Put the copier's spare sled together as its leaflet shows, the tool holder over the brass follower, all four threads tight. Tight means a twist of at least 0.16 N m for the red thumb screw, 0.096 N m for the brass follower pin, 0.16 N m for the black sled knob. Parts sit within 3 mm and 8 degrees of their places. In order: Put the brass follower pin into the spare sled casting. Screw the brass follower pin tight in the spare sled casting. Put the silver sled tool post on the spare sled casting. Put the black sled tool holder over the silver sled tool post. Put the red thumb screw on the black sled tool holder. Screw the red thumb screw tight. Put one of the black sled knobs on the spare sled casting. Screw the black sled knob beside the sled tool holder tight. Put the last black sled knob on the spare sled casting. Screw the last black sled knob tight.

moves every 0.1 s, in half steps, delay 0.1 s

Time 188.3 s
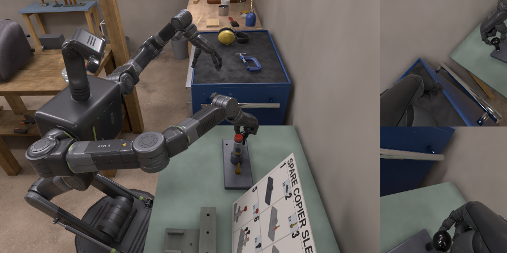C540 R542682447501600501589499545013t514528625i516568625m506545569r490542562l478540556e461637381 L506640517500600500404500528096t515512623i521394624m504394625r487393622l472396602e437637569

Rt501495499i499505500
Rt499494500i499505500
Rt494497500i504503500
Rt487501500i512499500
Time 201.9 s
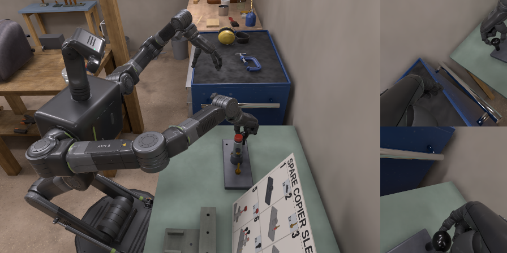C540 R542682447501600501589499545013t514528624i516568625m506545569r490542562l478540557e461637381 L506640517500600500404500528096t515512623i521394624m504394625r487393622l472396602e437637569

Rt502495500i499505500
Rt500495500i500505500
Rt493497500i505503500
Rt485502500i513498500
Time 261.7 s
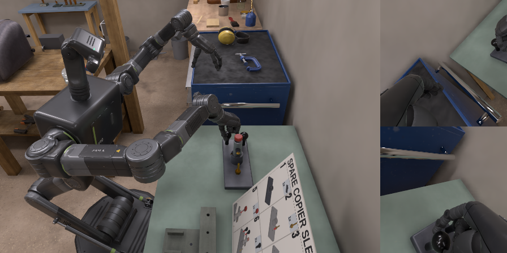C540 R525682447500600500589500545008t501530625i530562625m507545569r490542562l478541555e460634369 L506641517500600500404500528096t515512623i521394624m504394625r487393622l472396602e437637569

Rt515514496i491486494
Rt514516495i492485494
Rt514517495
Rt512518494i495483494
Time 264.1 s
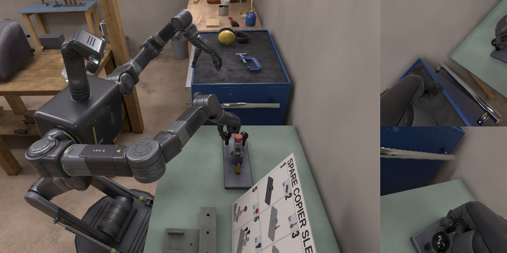C540 R525682447500600500589500545014t510526625i520566625m507545569r490542562l478541555e460634369 L506641517500600500404500528096t515512623i521394624m504394625r487393622l472396602e437637569

Rt504499500i496501500
Rt501497500i498503500
Rt500495500i500505500
Rt497497500i502503500
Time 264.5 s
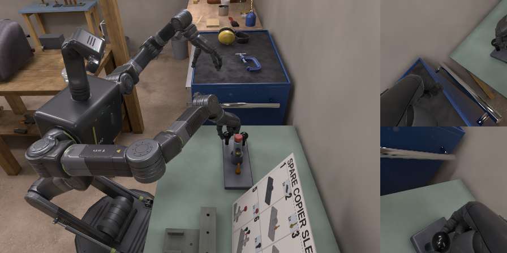C540 R525682447500600500589500545019t515524625i515570625m507545569r490542562l478541555e460634369 L506640517500600500404500528096t515512623i521394624m504394625r487393622l472396602e437637569

Rt491499500i508500500
Rt485504500i514496500
Rt484508500i516492500
Rt490509499i511491499
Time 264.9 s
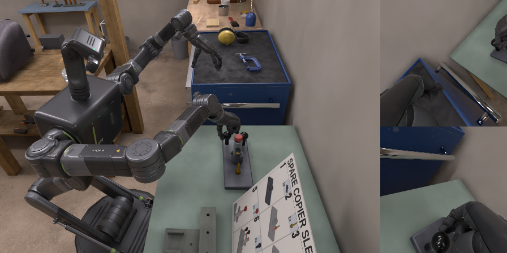C540 R525682447500600500589500545019t503523625i526569625m507545569r490542562l478541555e460634369 L506641517500600500404500528096t515512623i521394624m504394625r487393622l472396602e437637569

Rt500512499i501489498
Rt510516499i493485496
Rt514517498i490483495
Rt516511500i492487496
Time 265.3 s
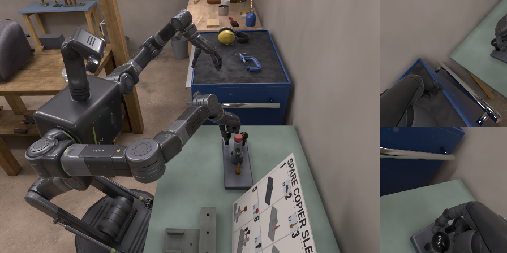C540 R525682447500600500589500545006t498532624i532561625m507545569r490542562l478541555e460634369 L506641517500600500404500528096t515512623i521394624m504394625r487393622l472396602e437637569

Rt516511499i492487495
R498498499t516512498i492487494
Rt515513497i491486494
Rt515515496i491485494
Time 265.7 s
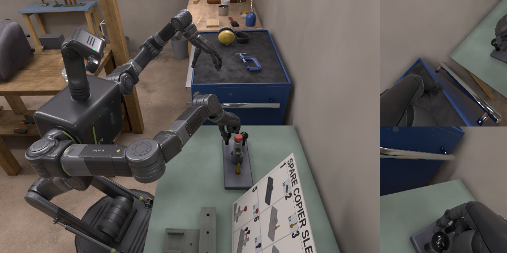C540 R525682447500600500589500545010t502529625i529563625m507545569r490542562l478541555e460634369 L506641517500600500404500528096t515512623i521394624m504394625r487393622l472396602e437637569

Rt515516495i492485494
Rt514518494i494484494
Rt513519494i496483494
hold
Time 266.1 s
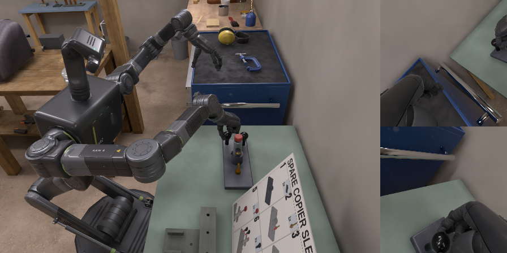C540 R525682447500600500589500545015t511526625i519567625m507545569r490542562l478541555e460634369 L506641517500600500404500528096t515512623i521394624m504394625r487393622l472396602e437637569

Rt503498500i497502500
Rt501495499i498505500
Rt499495499i499505500
Rt494498500i505502500
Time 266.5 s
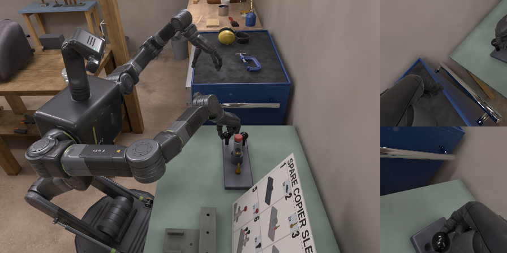C540 R525682448500600500589500545020t515523624i515570625m507545569r490542562l478541555e460634369 L506640517500600500404500528096t515512623i521394624m504394625r487393622l472396602e437637569

Rt487502500i512498500
Rt483507500i516493500
Rt486509500i514492500
Rt496511500i505490499
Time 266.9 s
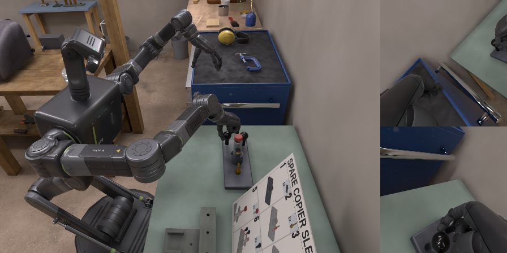C540 R525682448500600500589500545016t499525625i530568625m507545569r490542562l478541555e460634369 L506641517500600500404500528096t515512623i521394624m504394625r487393622l472396602e437637569

Rt507514499i495487497
Rt514517498i490483495
Rt516511499i491486495
hold
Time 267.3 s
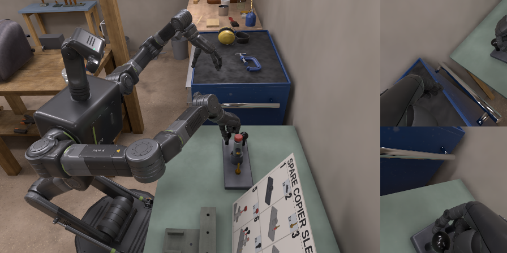C540 R525682447500600500589500545005t498532624i531561625m507545569r490542562l478541555e460634369 L506641517500600500404500528096t515512623i521394624m504394625r487393622l472396602e437637569

Rt515512499i492487495
Rt515513497i492487494
Rt515515496i492486494
Rt515516495i493485494
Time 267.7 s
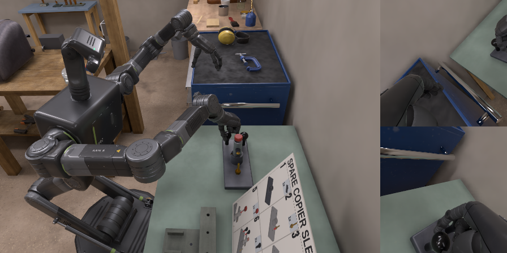C540 R525682447500600500589500545011t504528625i526564626m507545569r490542562l478541555e460634369 L506640517500600500404500528096t515512623i521394624m504394625r487393622l472396602e437637569

Rt514517495i494484494
Rt513518494i495483494
hold
Rt503499499i496501499
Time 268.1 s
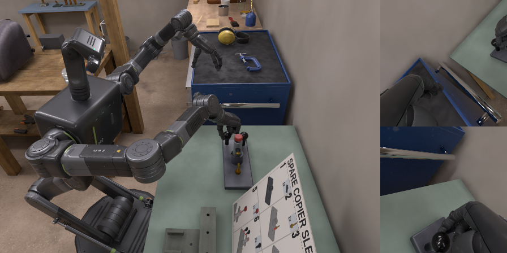C540 R525682447500600500589500545015t513526625i518567625m507545569r490542562l478541555e460634369 L506641517500600500404500528096t515512623i521394624m504394625r487393622l472396602e437637569

Rt501497500i498504500
Rt500495500i499505500
Rt497497500i503503500
Rt490500500i510500500
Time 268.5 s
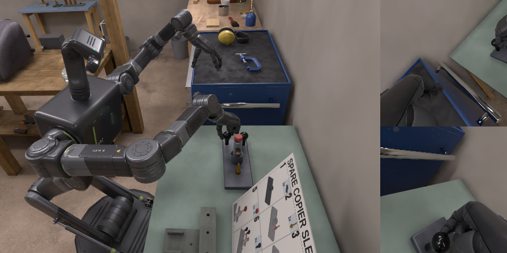C540 R525682448500600500589500545021t514522625i515571625m507545569r490542562l478541555e460634369 L506640517500600500404500528096t515512623i521394624m504394625r487393622l472396602e437637569

Rt484505500i515495500
Rt484508500i515492500
Rt491510499i508491499
Rt503513499i499488498
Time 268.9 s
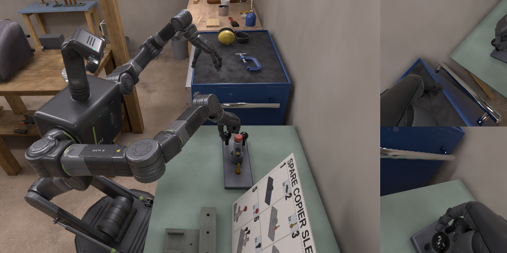C540 R525682448500600500589500545014t497526625i532566625m507545569r490542562l478541555e460634369 L506641517500600500404500528096t515512623i521394624m504394625r487393622l472396602e437637569

Rt512517499i492484496
Rt514517498i491483495
Rt516511499i492487495
Ri492487495
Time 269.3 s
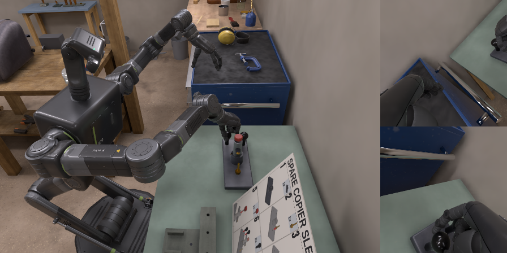C540 R525682447500600500589500545005t498532624i531560625m507545569r490542562l478541555e460634369 L506640517500600500404500528096t515512623i521394624m504394625r487393622l472396602e437637569

Rt516512498i491487494
Rt516513497i491486494
Rt516515496i492486494
Rt515516495i492485494
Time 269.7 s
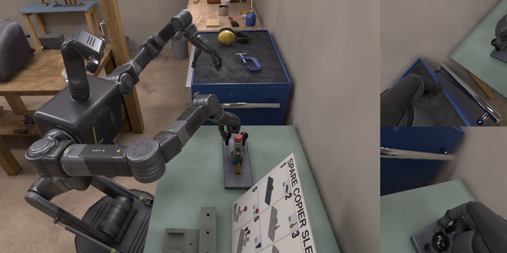C540 R525682447500600500589500545012t504528625i526565625m507545569r490542562l478541555e460634369 L506641517500600500404500528096t515512623i521394624m504394625r487393622l472396602e437637569

Rt514518494
Ri495483494
Rt510519494
Rt502498500i497502500
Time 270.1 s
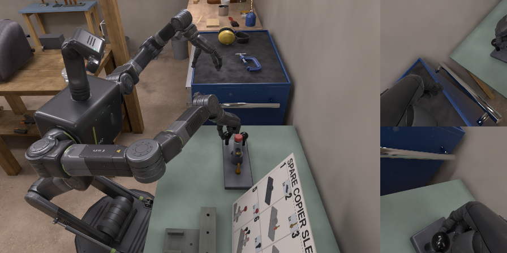C540 R525682447500600500589500545015t513526625i517567625m507545569r490542562l478541555e460634369 L506641517500600500404500528096t515512623i521394624m504394625r487393622l472396602e437637569

Rt501495500i499505500
Rt498495500i501505500
Rt493498500i507502500
Rt486503500i513497500
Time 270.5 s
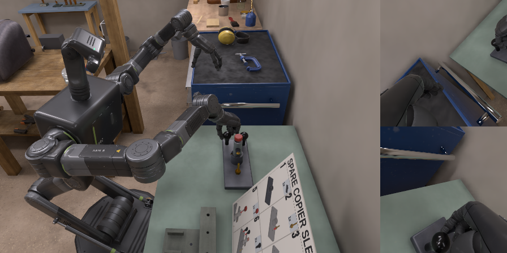C540 R525682448500600500589500545022t514521625i516572625m507545569r490542562l478541555e460634369 L506640517500600500404500528096t515512623i521394624m504394625r487393622l472396602e437637569

Rt483508500i516493500
Rt488509499i512491499
Rt498511499i503490499
Rt508515499i494486497
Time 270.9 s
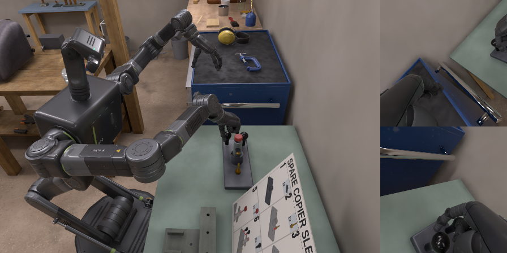C540 R525682448500600500589500545011t496529625i533564625m507545569r490542562l478541555e460634369 L506641517500600500404500528096t515512623i521394624m504394625r487393622l472396602e437637569

Rt513517498i490483495
Rt516512499i492486495
hold
Rt516512498i492487494
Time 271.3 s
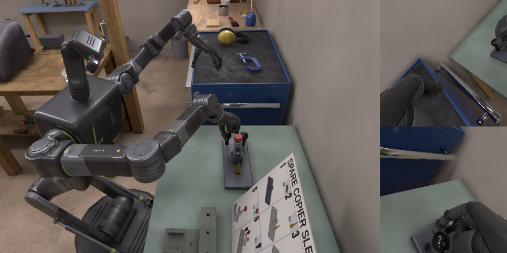C540 R525682447500600500589500545007t499531625i530561625m507545569r490542562l478541555e460634369 L506640517500600500404500528096t515512623i521394624m504394625r487393622l472396602e437637569

Rt515513497i491486494
Rt516514496i491486494
Rt515516495i492485494
R496498498t514517495i493484494
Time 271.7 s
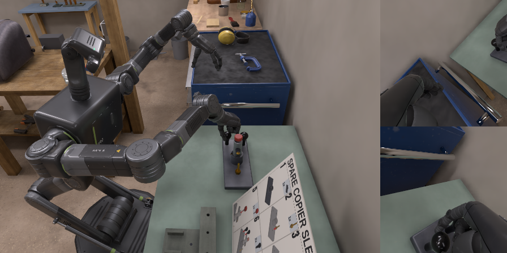C540 R525682447500600500589500545013t506527625i524565625m507545569r490542562l478541555e460634369 L506641517500600500404500528096t515512623i521394624m504394625r487393622l472396602e437637569

Rt513519494i495483494
Ri497483494
Rt503499500i497501500
Rt500496500i498504500
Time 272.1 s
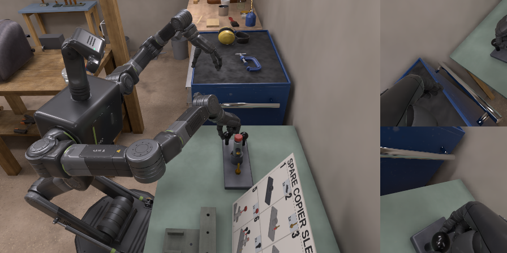C540 R525682447500600500589500545015t515526625i515567625m507545569r490542562l478541555e460634369 L506640517500600500404500528096t515512623i521394624m504394625r487393622l472396602e437637569

Rt499495500i500505500
Rt495497499i504503499
Rt488501500i511499500
Rt484506500i516494500
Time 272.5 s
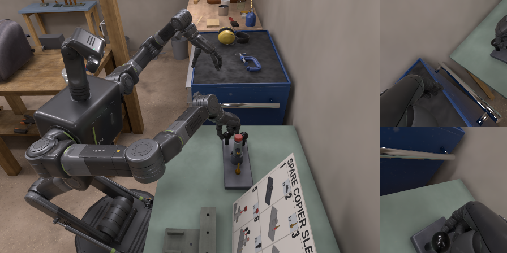C540 R525682447500600500589500545022t512521624i517572625m507545569r490542562l478541555e460634369 L506640517500600500404500528096t515512623i521394624m504394625r487393622l472396602e437637569

Rt485508500i515491500
Rt494510499i507490499
Rt505514499i497487498
Rt513517498i491484495
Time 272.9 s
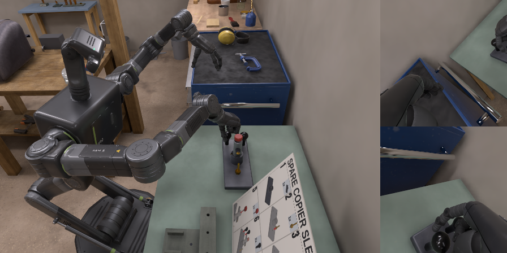C540 R525682447500600500589500545008t497530624i533562625m507545569r490542562l478541555e460634369 L506641517500600500404500528096t515512623i521394624m504394625r487393622l472396602e437637569

Rt516511500i491486496
Rt515511499
Rt515511499i491487495
Rt515513497
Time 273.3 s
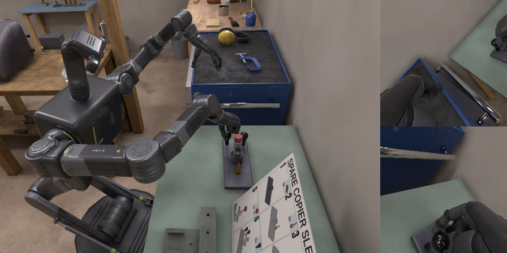C540 R525682447500600500589500545008t501531625i530562626m507545569r490542562l478541555e460634369 L506640517500600500404500528096t515512623i521394624m504394625r487393622l472396602e437637569

Rt515514496i491486493
Rt515515495i492485493
Rt514517495
Rt512518494i495483494
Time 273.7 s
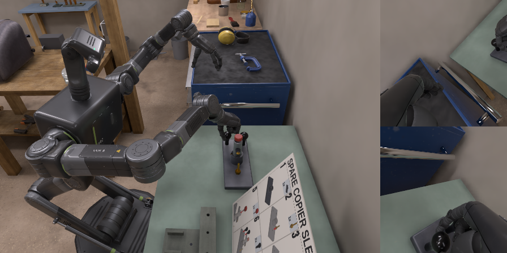C540 R525682447500600500589500545014t508527625i522566625m507545569r490542562l478541555e460634369 L506641517500600500404500528096t515512623i521394624m504394625r487393622l472396602e437637569

Rt511519494
Rt504499499i496501500
Rt502497499i498503500
Rt500495500i499505500
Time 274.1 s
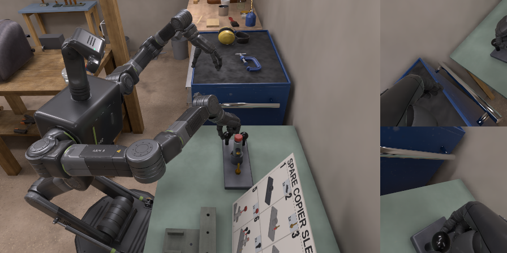C540 R525682447500600500589500545017t515525624i516568625m507545569r490542562l478541555e460634369 L506640517500600500404500528096t515512623i521394624m504394625r487393622l472396602e437637569

Rt498496500i502503500
Rt491499500i508500500
Rt485504500i514496500
Rt483508500i515492500
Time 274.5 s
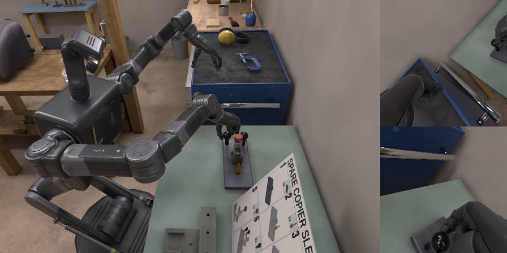C540 R525682447500600500589500545022t509521624i521571625m507545569r490542562l478541555e460634369 L506640517500600500404500528096t515512623i521394624m504394625r487393622l472396602e437637569

Rt490510500i510491500
Rt500512500i501489499
Rt510516499i493485496
Rt514517498i490483494
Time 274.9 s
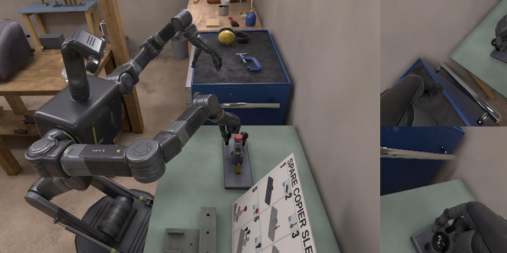C540 R525682447500600500589500545006t497532625i532561625m507545569r490542562l478541555e460634369 L506641517500600500404500528096t515512623i521394624m504394625r487393622l472396602e437637569

Rt516511499i492486495
Ri492487495
Rt516511498i492487494
Rt515513497i491486494
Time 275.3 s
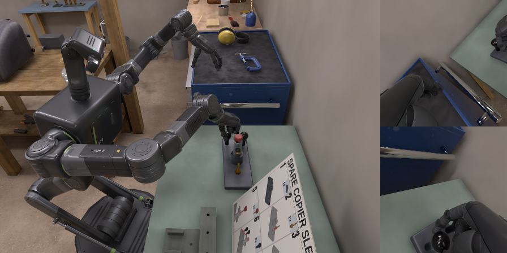C540 R525682447500600500589500545009t501530625i529562625m507545569r490542562l478541555e460634369 L506641517500600500404500528096t515512623i521394624m504394625r487393622l472396602e437637569

Rt515515496i492485494
Rt515516495i493484494
Rt513517494i494484494
Rt512518494i495483494
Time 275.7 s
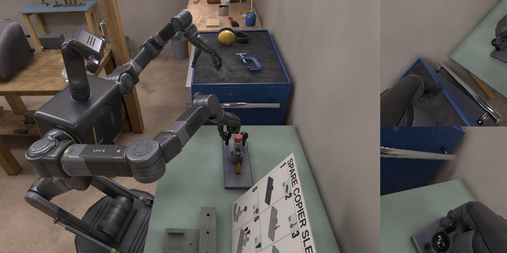C540 R525682447500600500589500545014t509527625i522566626m507545569r490542562l478541555e460634369 L506641517500600500404500528096t515512623i521394624m504394625r487393622l472396602e437637569

Rt510519494
Rt502498500i497502500
Rt500495500i499505500
Ri500505500
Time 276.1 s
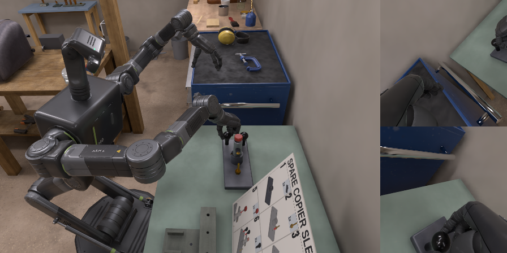C540 R525682447500600500589500545017t515525625i515568625m507545569r490542562l478541555e460634369 L506640517500600500404500528096t515512623i521394624m504394625r487393622l472396602e437637569

Rt494497499i506502499
Rt487502500i512498500
Rt483506500i516493500
Rt485509500i513492500
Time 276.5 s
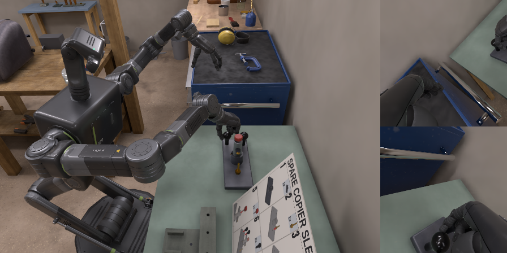C540 R525682447500600500589500545021t506522625i524571625m507545569r490542562l478541555e460634369 L506641517500600500404500528096t515512623i521394624m504394625r487393622l472396602e437637569

Rt496511500i505490499
Rt507515499i496487497
Rt514517498i491483495
Rt516511499i491486495
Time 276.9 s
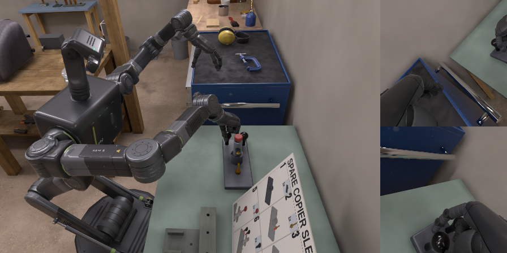C540 R525682447500600500589500545005t498533625i532561625m507545569r490542562l478541555e460634369 L506641517500600500404500528096t515512623i521394624m504394625r487393622l472396602e437637569

hold
Rt515511499i491487495
Rt515513497i491486494
Rt515514496
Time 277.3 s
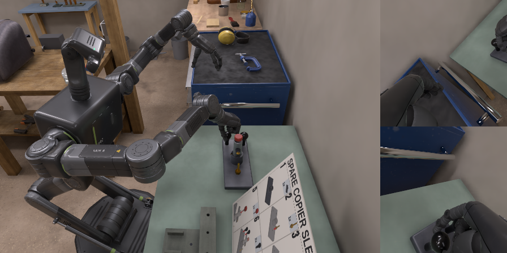C540 R525682447500600500589500545010t502529625i528563625m507545569r490542562l478541555e460634369 L506641517500600500404500528096t515512623i521394624m504394625r487393622l472396602e437637569

Rt515516495i492485494
Rt514517495
Rt513518494i495483494
Rt511519494i497483494
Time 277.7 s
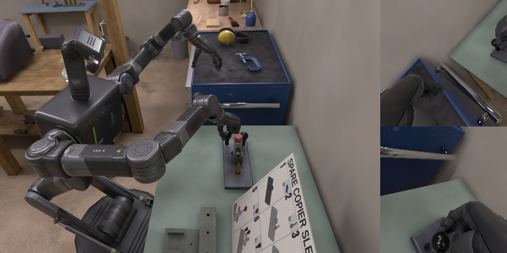C540 R525682447500600500589500545015t510526625i520567625m507545569r490542562l478541555e460634369 L506641517500600500404500528096t515512623i521394624m504394625r487393622l472396602e437637569

Rt503499499i495501499
Rt501496500i497504500
Rt500495500i499505500
Rt497497500i504503500
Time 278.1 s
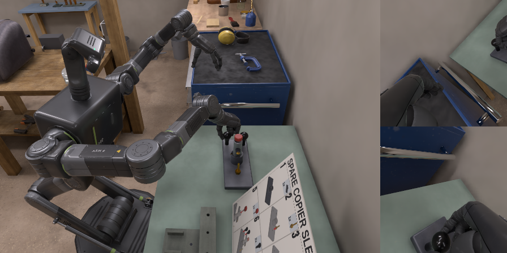C540 R525682447500600500589500545019t514523625i514570625m507545569r490542562l478541555e460634369 L506640517500600500404500528096t515512623i521394624m504394625r487393622l472396602e437637569

R498498499t490500500i510499500
Rt484505500i515495500
Rt484508500i515492500
Rt491510499i508491499
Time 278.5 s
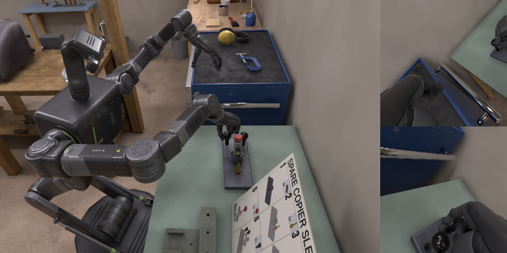C540 R525682448500600500589500545018t502524625i527569625m507545569r490542562l478541555e460634369 L506641517500600500404500528096t515512623i521394624m504394625r487393622l472396602e437637569

Rt503513499i499488498
Rt512517499i492484496
Rt514517498i491483495
Rt516511499i492487495
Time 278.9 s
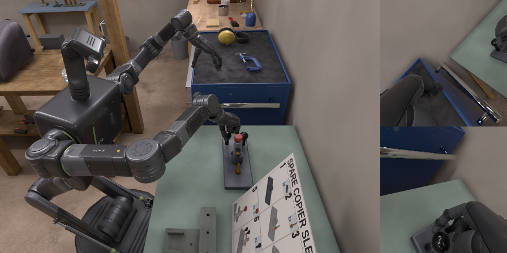C540 R525682447500600500589500545006t498532624i531561625m507545569r490542562l478541555e460634369 L506640517500600500404500528096t515512623i521394624m504394625r487393622l472396602e437637569

Ri492487495
Rt516512498i491487494
Rt515514497i491486494
Rt516515496
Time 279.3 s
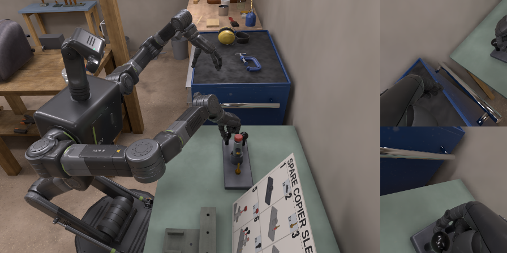C540 R525682447500600500589500545010t502529625i527563625m507545569r490542562l478541555e460634369 L506641517500600500404500528096t515512623i521394624m504394625r487393622l472396602e437637569

Rt515516495i493484494
Rt514518494i494484494
Rt512519494i495483494
hold
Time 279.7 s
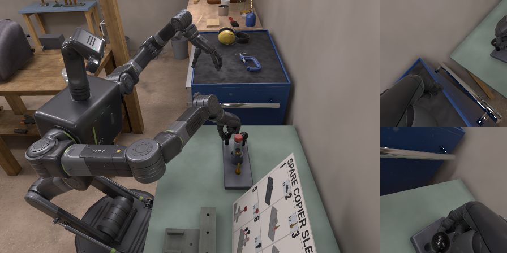C540 R525682447500600500589500545015t511526625i518567625m507545569r490542562l478541555e460634369 L506641517500600500404500528096t515512623i521394624m504394625r487393622l472396602e437637569

Rt502498500i498502500
Rt500495500i499505500
Rt498495500i501505500
Rt493498499i507502499
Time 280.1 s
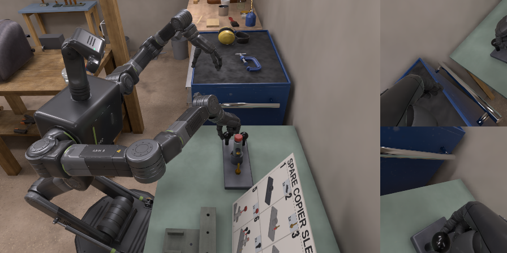C540 R525682448500600500589500545020t514523625i515570625m507545569r490542562l478541555e460634369 L506640517500600500404500528096t515512623i521394624m504394625r487393622l472396602e437637569

Rt486503500i513497500
Rt483507500i516493500
Rt488509500i512491500
Rt498512499i503490499
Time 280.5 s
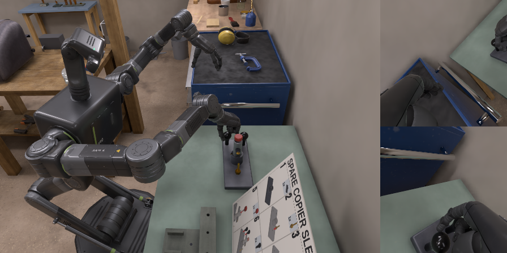C540 R525682448500600500589500545016t498525625i530567625m507545569r490542562l478541555e460634369 L506641517500600500404500528096t515512623i521394624m504394625r487393622l472396602e437637569

Rt509516499i494486497
Rt514517498i490483495
Rt516511499i492486495
Rt516511499i492487495
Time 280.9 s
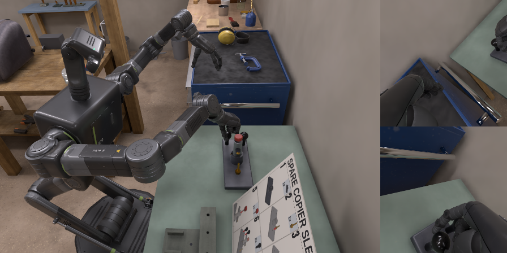C540 R525682447500600500589500545006t498532624i531561625m507545569r490542562l478541555e460634369 L506640517500600500404500528096t515512623i521394624m504394625r487393622l472396602e437637569

Rt516512498
Rt515513497i491486494
Rt515515496i492486494
Rt515516495i492485493
